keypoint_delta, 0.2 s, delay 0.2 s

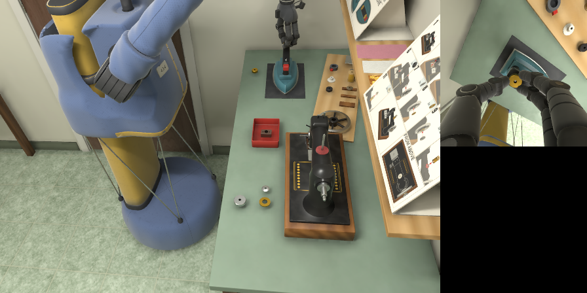R 203 867 1498, 0 100 0, 38 0 -92, 15, tips 0 -19 175, 15 19 177, -15 17 177. Base. Camera 1801, -7 70 71, 100 9 0

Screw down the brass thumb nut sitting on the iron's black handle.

R504500500521500486476500513t500516493i500487495m500491497 B500500500
